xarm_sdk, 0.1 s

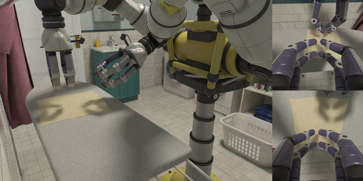R 789 -29 978, -2 0 -100, -7 100 0, 12, tips 29 -22 232, 29 16 230, -29 16 230, -29 -16 230. L 619 7 993, 86 7 -50, 8 -100 -1, 11, tips 29 22 231, 29 -15 230, -29 -15 230, -29 15 230. Camera 845 889 1253, -38 -86 -33, -91 40 -1
right.set_servo_cartesian([789.1, -29.3, 978.5, 180.0, -1.0, -175.7])
right.set_gripper_position(52)
right.move_thumb(29.5, -22.2, 231.8)
right.move_index(29.5, 15.6, 230.1)
right.move_middle(-29.5, 15.6, 230.1)
right.move_ring(-29.5, -15.7, 230.1)
left.set_servo_cartesian([618.9, 6.9, 992.7, -178.7, -60.1, 3.4])
left.set_gripper_position(48)
left.move_thumb(29.5, 21.9, 231.2)
left.move_index(29.5, -15.1, 229.8)
left.move_middle(-29.5, -15.1, 229.8)
left.move_ring(-29.5, 15.2, 229.8)

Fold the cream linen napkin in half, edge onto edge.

right.set_servo_cartesian([816.0, -22.1, 963.5, 180.0, 0.2, -175.6])
right.set_gripper_position(138)
right.move_thumb(29.5, -29.1, 234.7)
right.move_index(29.5, 29.2, 234.9)
right.move_middle(-29.5, 29.2, 234.9)
right.move_ring(-29.5, -29.2, 234.9)
left.set_servo_cartesian([633.8, -8.6, 981.2, -179.0, -65.1, 3.7])
left.set_gripper_position(135)
left.move_thumb(29.5, 29.0, 234.6)
left.move_index(29.5, -28.3, 234.5)
left.move_middle(-29.5, -28.4, 234.5)
left.move_ring(-29.5, 28.4, 234.4)
